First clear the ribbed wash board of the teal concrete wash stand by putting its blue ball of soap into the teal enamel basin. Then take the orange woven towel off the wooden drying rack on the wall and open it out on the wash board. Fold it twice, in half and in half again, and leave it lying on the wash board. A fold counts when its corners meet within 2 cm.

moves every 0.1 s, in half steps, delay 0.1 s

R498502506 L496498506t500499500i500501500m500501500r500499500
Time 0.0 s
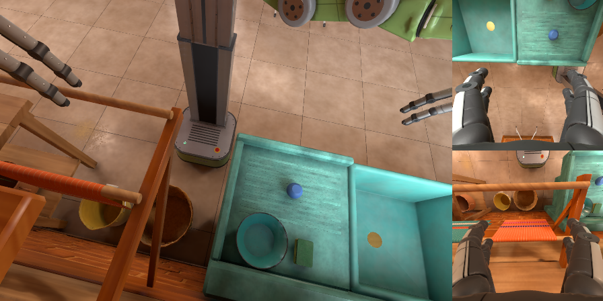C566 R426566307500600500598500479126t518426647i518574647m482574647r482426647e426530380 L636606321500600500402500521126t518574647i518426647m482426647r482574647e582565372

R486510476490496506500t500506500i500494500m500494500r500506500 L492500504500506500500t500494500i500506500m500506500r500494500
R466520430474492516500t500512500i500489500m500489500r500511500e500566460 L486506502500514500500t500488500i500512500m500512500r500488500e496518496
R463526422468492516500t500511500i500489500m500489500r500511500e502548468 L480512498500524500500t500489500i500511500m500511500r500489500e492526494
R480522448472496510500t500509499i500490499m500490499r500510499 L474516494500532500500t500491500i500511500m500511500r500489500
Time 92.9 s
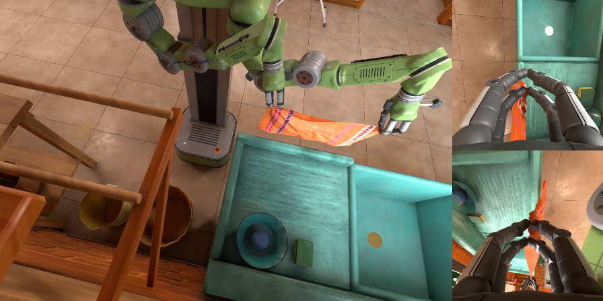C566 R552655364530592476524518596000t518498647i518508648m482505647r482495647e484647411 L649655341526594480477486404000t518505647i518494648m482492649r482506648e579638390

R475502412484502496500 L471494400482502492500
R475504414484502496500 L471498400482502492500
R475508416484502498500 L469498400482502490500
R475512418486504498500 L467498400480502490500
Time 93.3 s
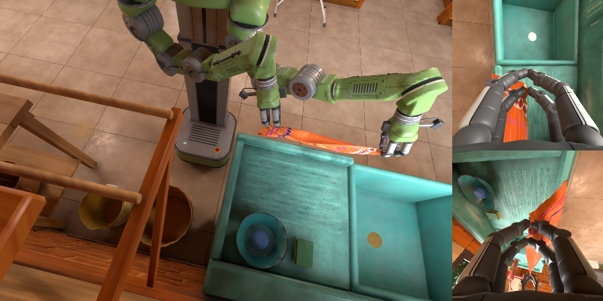C566 R547656344532589466525527593000t518498647i518508648m482505647r482495647e482651403 L643655319531590469475477406000t518505647i518494648m482492649r482506648e577643380

R475514418486504498500 L467500400480502490500
R475514418486502498500 L469500400482502490500
R475512418486502498500 L469502400482500490500
R475512418486502498500 L469500402480502490500
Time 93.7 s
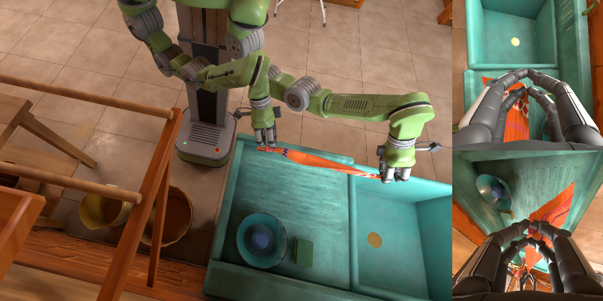C566 R543659326531585457527535590000t518498647i518508648m482505647r482495647e480654396 L637655297536583458472467410000t518505647i518494648m482492649r482506648e573647371

R477514422486502498500 L471502406480502490500
R479516426486502498500 L473502410482502492500
R482516436488502498500 L473502420484502494500
R482514442490502500500 L476502432484502494500
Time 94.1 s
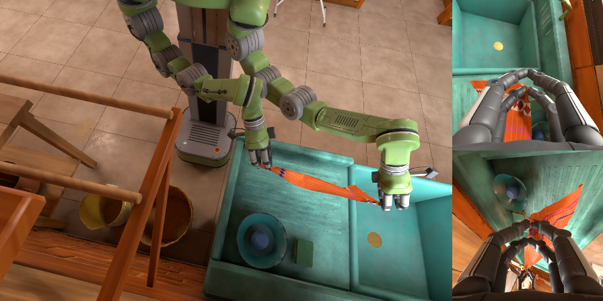C566 R538662309531581450529542586000t518498647i518509648m482505647r482495647e477655390 L632656276540576448469458415000t518505647i518494648m482492649r482506648e568648363

R486516448490502500500 L482504440484502494500
R488516452490500500500 L484504444486502494500
R490518464 L486508454488502496500
R492518480 L488510468
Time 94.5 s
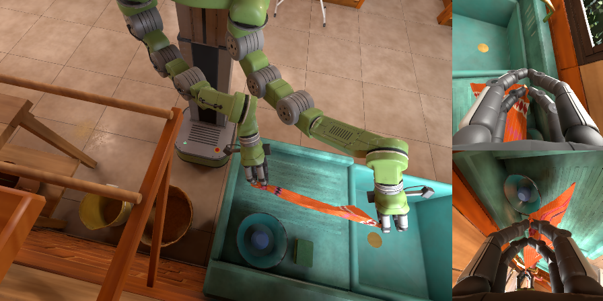C566 R535666297531577445529548583000t518498646i518509648m482505647r482495647e475655386 L627657262542569441467451419000t518505647i518494648m482493649r482506648e565648358

R498522508e498502496 L496516498e502526492
R506522534504500500500e500502508 L504522524504500500500e506536502
R514524556508500498500 L512530546508498502500
R518524564508498498500e512538518 L518530556510498504500e506512508
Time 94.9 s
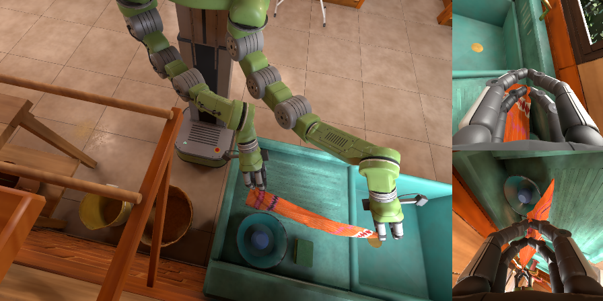C566 R535671296531578445529547583000t518498646i518509648m482505647r482495647e474656386 L626661259542568440466450420000t518505647i518494648m482493649r482506648e565653357

R520528566510498500500 L522538562514498506500
R522526564512498500500 L524536564514498506500
R522528564514498500500 L526538568514498506500
R520534562514496500500 L524540568516500506500
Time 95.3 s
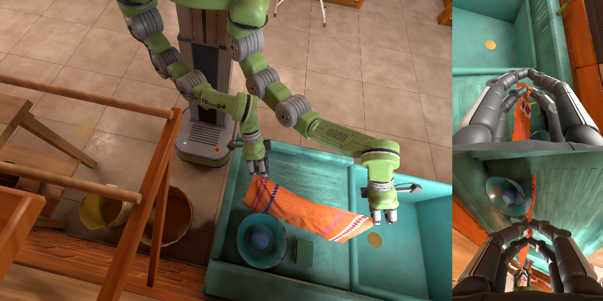C566 R540676309532581451529541587000t518498647i518509648m482505647r482495647e476664391 L631669271540574446469456416000t518505647i518494648m482493649r482506648e567657362

R518538558516496500500 L524542570518498506500
R516542554516496498500 L524544570520498508500
R514546552516498498500e502510506 L522548570520498508500e520518516
R512550550516498500500 L520552570522498508500
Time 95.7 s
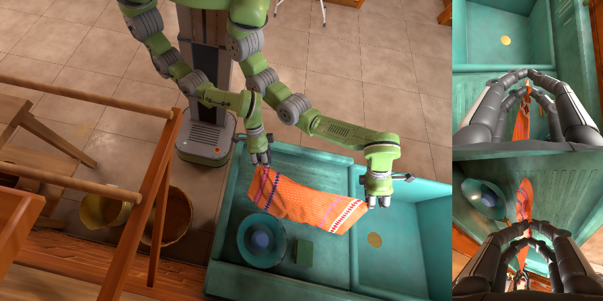C566 R544684321534585460527532591000t518498647i518509648m482505647r482495647e477669395 L637678285537582456471465411000t518505647i518494648m482493649r482506648e571662367

R508552548514496500500 L518556568522496508500
R506556546514496500500 L516560566522496508500
R504558542516498500500 L512564564522498508500
R502560540516498500500 L512564564522498508500
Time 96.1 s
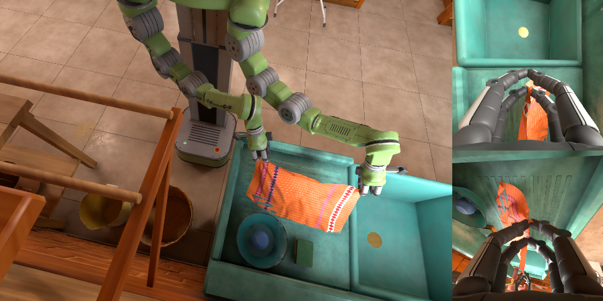C566 R547695331535589470525522594000t518498647i518508648m482505647r482495647e476674399 L641690299533589469475477406000t518505647i518494648m482493648r482506648e573666371

R500560538514498500500 L512566562522498508500r500479489
R500562536514496502500 L510570558520498508500
R500558532514496500500 L508572552516498506500
R498558528512498500500 L506572548512498506500
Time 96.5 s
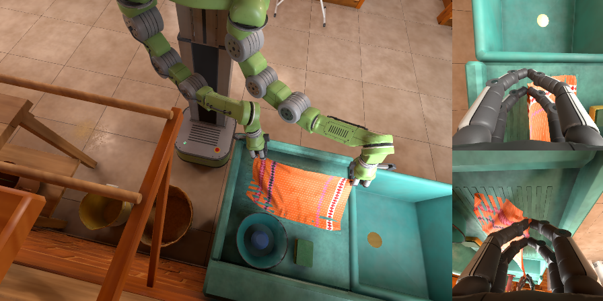C566 R548708339535592480523512596000t519498647i518508648m482505647r482495647e475680402 L644705312529594484477490403000t518505647i518494648m482493648r482507648e575670375

R496558524512498502500 L506568542510498506500
R498552522510498502500 L504564536508498506500
R498548514508498502500 L502558526506500504500
R500544510 L502550518506500502500
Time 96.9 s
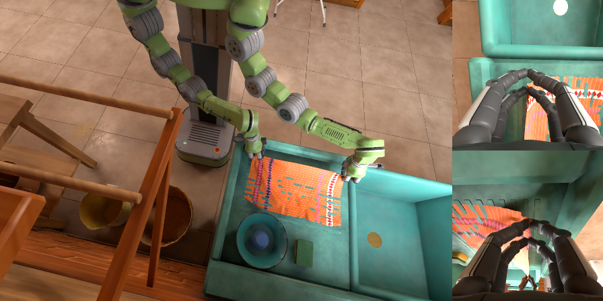C566 R548720344534593488522504597000t519498647i518508648m482505647r482495647e474685403 L645720320524597491478497402000t518505647i518494648m482493648r482507648e575676378

R500532506504500500500 L502534510
R498520506 L500520508
L498508506500500500500
hold
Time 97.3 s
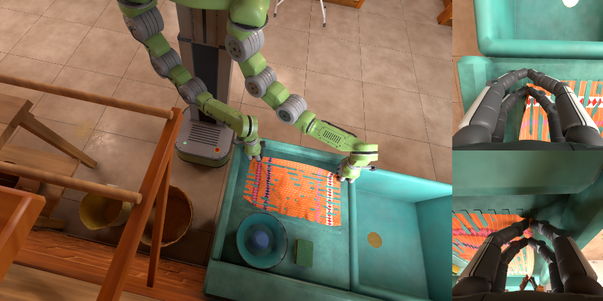C566 R548728345533594492521501598000t519498647i518508648m482505647r482495647e473687403 L646729323523597494478499402000t518505647i518494648m482493648r482507648e575679379

R500498502
hold
hold
hold
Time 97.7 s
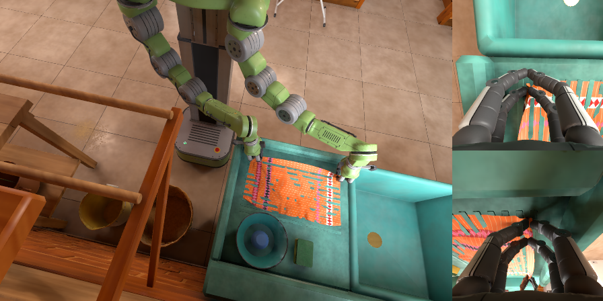C566 R548728345533594492521501598000t519498647i518508648m482505647r482495647e473687403 L646729323523597494478499402000t518505647i518494648m482493648r482507648e575679379

hold
hold
hold
hold
L498498502
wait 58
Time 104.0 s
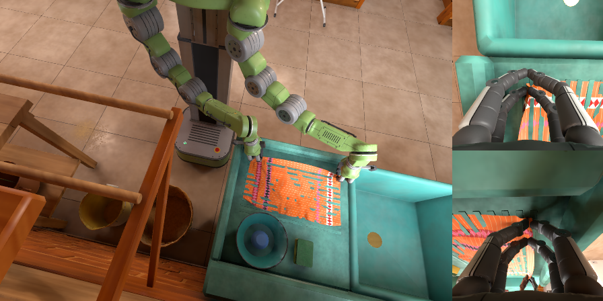C566 R548728345533594492521501598000t519498647i518508648m482505647r482495647e473687403 L646729323523597494478499402000t518505647i518494648m482493648r482507648e575679379

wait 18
Rt500512494i500480491m500483491r500517491 Li500519490m500520490r500480490
Rt500504497i500489494m500491495r500509495 Lt500495496i500510494m500511493r500489493
Rt500492499i500502498m500505498r500495498 Lt500507499i500496498m500497497r500503497
Rt500485500i500510499m500512500r500488500 Lt500513500i500488500m500489499r500511499
Rt500485500i500512500m500512500 Li500488501m500488500r500512500
Ri500509501 Li500491501
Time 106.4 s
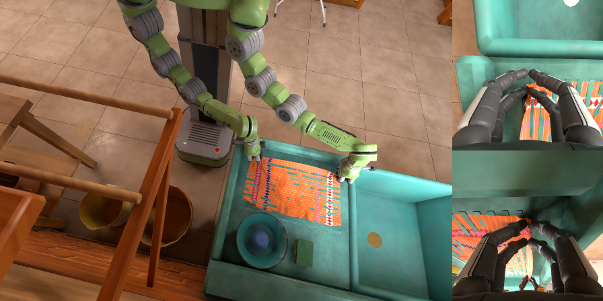C566 R548728345533594492521501598004t519490646i518510646m482509646r482490646e473687403 L646729323523597494478499402004t518511646i518491646m482490646r482510646e575679379

Rt500498500i500503500r500496500 Lm500497500r500504500
Lr500501500
hold
hold
hold
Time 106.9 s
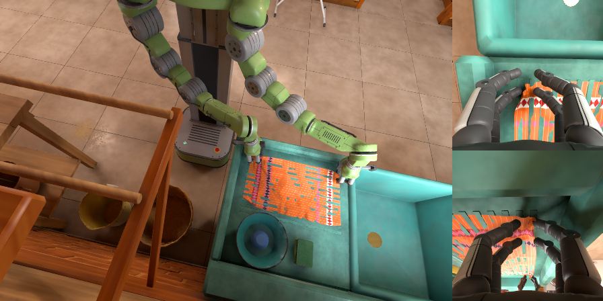C566 R548728345533594492521501598020t519482646i518518646m482518646r482482647e473687403 L646729323523597494478499402020t518518647i518482647m482482647r482518647e575679379

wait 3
R498492502 L498492502
R498480502 L498484502
R498466500 L498474504
R498456494498502500500 L496468504
R496458478492504500500 L498464504
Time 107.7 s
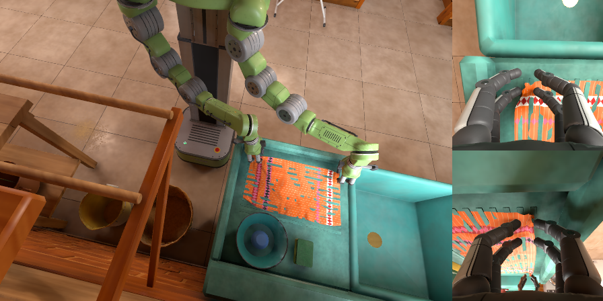C566 R548725345533594492521501598020t519482646i518518646m482518646r482482647e474686403 L646727323523597494478499402020t518518647i518482647m482482647r482518647e576678379

R496466460486508500500 L498464502
R494482438482512500500 L498470502
R493490422476514498500 L498480502
R491496416474514498500
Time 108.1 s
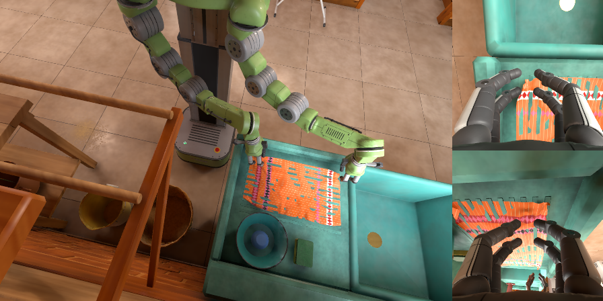C566 R547718336533593482527509596020t519482646i518518646m482518646r482482647e475682400 L646720323523597494478499402020t518518647i518482647m482482647r482518647e576676378

R491500416474516498500
R491504418474516498500
R489512424474514500500
R490516434478512502500
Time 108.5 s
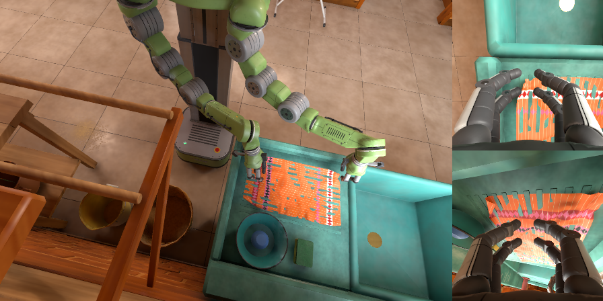C566 R546719318530588463537525590020t519482646i518518646m482518646r482482647e475681397 L646719323523597494478499402020t518518647i518482647m482482647r482518647e576675378

R490518446482510502500
R492514462486508500500
R494510476490506500500
R496504490
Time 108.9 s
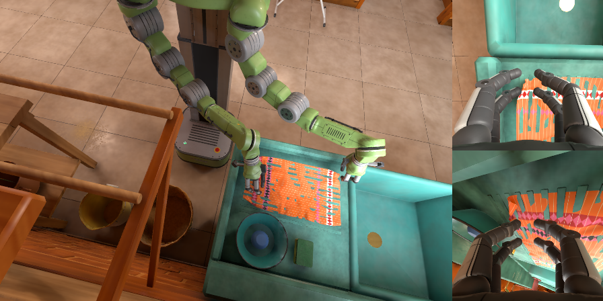C566 R544722306526583451542536583020t519482646i518518646m482518646r482482647e476679394 L646719323523597494478499402020t518518647i518482647m482482647r482518647e576675378

hold
R498498502498500500500
L498496502
R496500500
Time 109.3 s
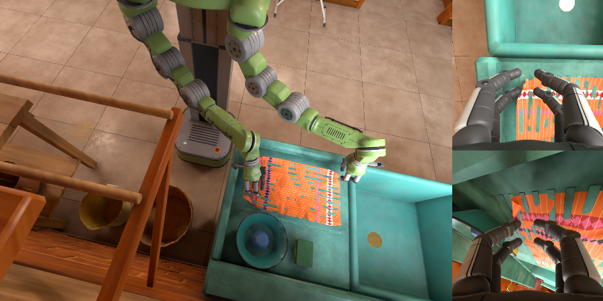C566 R544723304525582449543538582020t519482646i518518646m482518646r482482647e477679394 L646719323523597494478499402020t518518647i518482647m482482647r482518647e576675378

R494506488
R490514476
R488518474
R486518478
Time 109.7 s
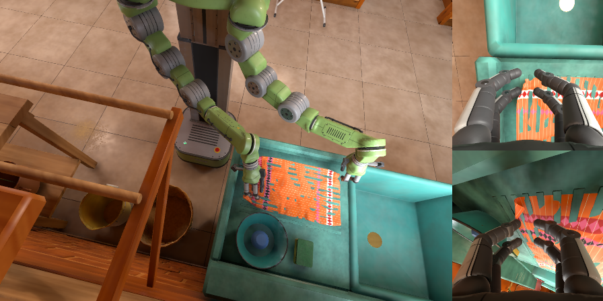C566 R543725301525582448543539582020t519482646i518518646m482518646r482482647e477677392 L646719323523597494478499402020t518518647i518482647m482482647r482518647e576675378

R486510484
R488502490
R490498492
R490496492
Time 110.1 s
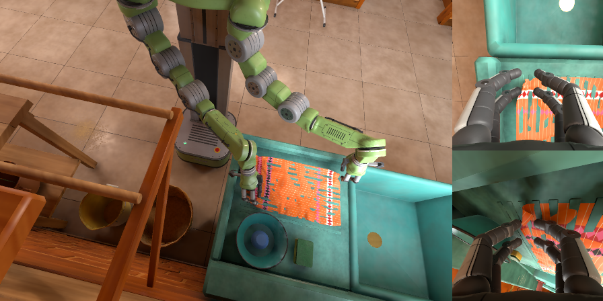C566 R541727296525582448543538582020t519482646i518518646m482518646r482482647e476675389 L646719323523597494478499402020t518518647i518482647m482482647r482518647e576675378

R490492492
R490490494
R490488494
R490486494
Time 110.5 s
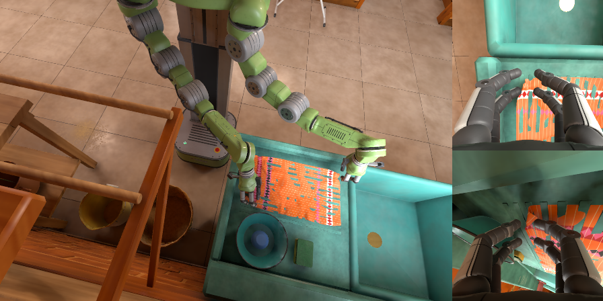C566 R539727294525582448543538582020t519482646i518518646m482518646r482482647e475673388 L646719323523597494478499402020t518518647i518482647m482482647r482518647e576675378

R490488492
R488492490
R486496490
R486496490
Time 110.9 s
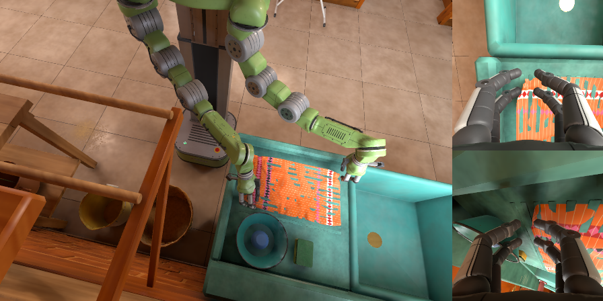C566 R538725292525582448543538582020t519482646i518518646m482518646r482482647e475671386 L646719323523597494478499402020t518518647i518482647m482482647r482518647e576675378

R490498494
hold
hold
hold
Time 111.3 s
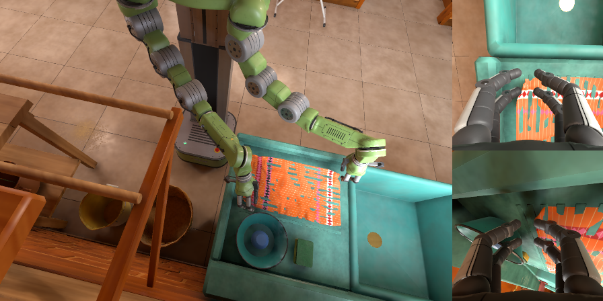C566 R536725290525582448543538582020t519482646i518518646m482518646r482482647e474669385 L646719323523597494478499402020t518518647i518482647m482482647r482518647e576675378

hold
R496498504
hold
R494498506
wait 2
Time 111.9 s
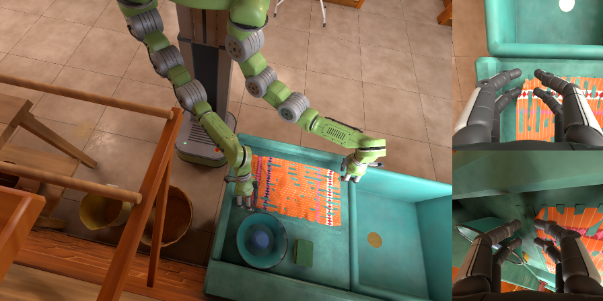C566 R536725290525582448543538582020t519482646i518518646m482518646r482482647e474670385 L646719323523597494478499402020t518518647i518482647m482482647r482518647e576675378

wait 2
R494500502t500502500i500498500m500498500r500503500
R488504498t500505500i500496500m500495500r500505500
R484508498i500496500r500505500
R486510500t500504500i500496500m500495500r500504500
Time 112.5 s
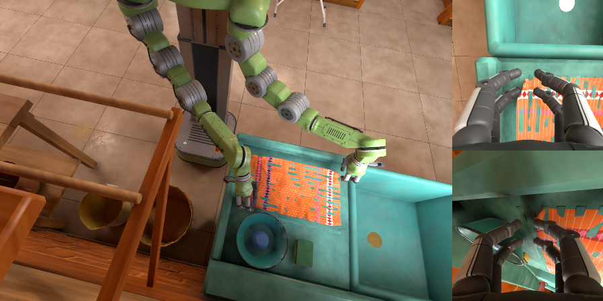C566 R535725289525582448543538582016t519484646i518516646m482517646r482484647e474670385 L646719323523597494478499402020t518518647i518482647m482482647r482518647e576675378

R490510502t500503499i500495498m500495498r500506498
R492506504t500501500i500499500m500498500r500501500
R492502504t500502499i500497499m500496499r500504499
R494496504t500506498i500492497m500492497r500509497
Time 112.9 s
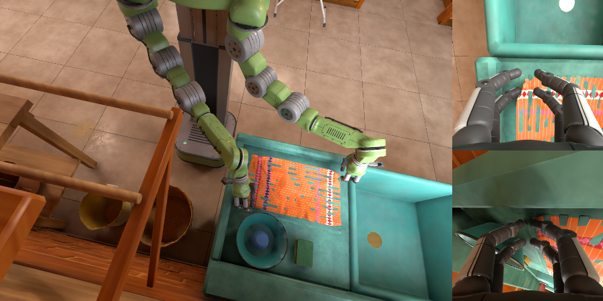C566 R533728289525582448543538582007t519488646i518512645m482511646r482489646e473672385 L646719323523597494478499402020t518518647i518482647m482482647r482518647e576675378

R496488504t500499501i500500501m500501501r500499501
R498478508
R502466520502498500500
R506458536504496500500t500499500
